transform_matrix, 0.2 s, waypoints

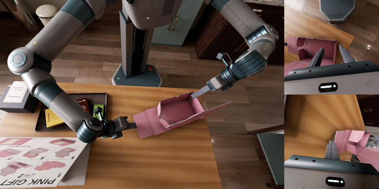R 566 -308 817, 5 67 -74, 5 74 67, 0. L 557 53 919, -10 -18 -98, -15 97 -17, 66. Base. Camera 683 -393 1482, -36 26 -90, 40 91 11
right matrix: -0.997 0.054 0.050 0.566 0.073 0.742 0.666 -0.308 -0.001 0.668 -0.744 0.817; gripper: 0.000
left matrix: -0.983 -0.151 -0.102 0.557 -0.131 0.974 -0.184 0.053 0.127 -0.168 -0.978 0.919; gripper: 0.066
base: 0.000 0.000 0.000

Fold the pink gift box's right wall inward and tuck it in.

right matrix: -0.997 0.053 0.050 0.566 0.073 0.742 0.666 -0.308 -0.001 0.668 -0.744 0.817
left matrix: -0.936 -0.318 -0.152 0.549 -0.264 0.917 -0.298 0.036 0.234 -0.239 -0.942 0.925
